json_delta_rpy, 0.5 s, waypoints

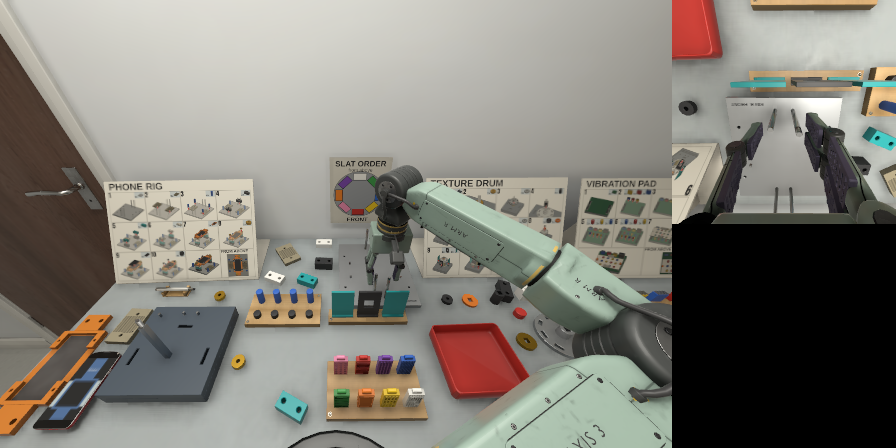R 645 -119 108, 0 0 -100, 0 100 0, 54. Base. Head 0 36. Camera 243 0 556, 81 0 -59, 0 -100 0

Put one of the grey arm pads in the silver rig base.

{"arm": {"position": {"x": -5.8, "y": 45.0, "z": 61.9}, "rotation": {"roll": 0.0, "pitch": 0.0, "yaw": -6.6}, "grip": 0.79}, "head": {"pan": 0.1, "tilt": 0.0}}
